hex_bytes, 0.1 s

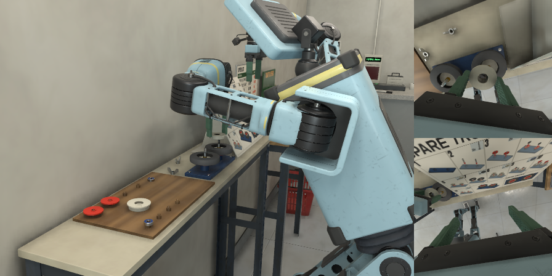R 182 136 1534, 0 100 0, 38 0 93, 110. L 43 314 1351, 0 100 0, 79 0 61, 58. Base. Camera 421, 1 24 97, 100 -2 0

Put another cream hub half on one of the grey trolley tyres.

8008008008008008000008148358008008008008FA800800800
